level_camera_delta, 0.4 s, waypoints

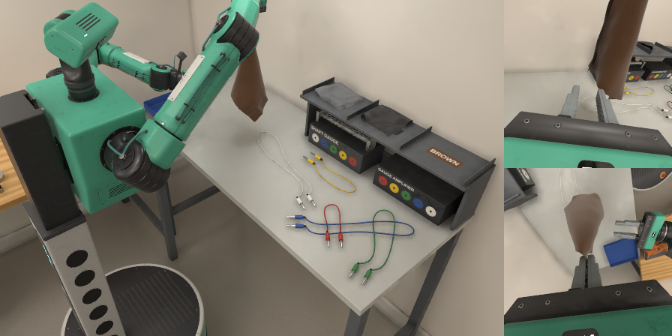R -21 596 1458, -9 98 17, -89 -1 -45, 2. L -136 801 1452, 92 28 28, 30 -1 -95, 29. Base. Camera 1891, 0 64 77, 100 0 0

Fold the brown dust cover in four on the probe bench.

R500500500500500500499 L541500515500500500497 B500500500
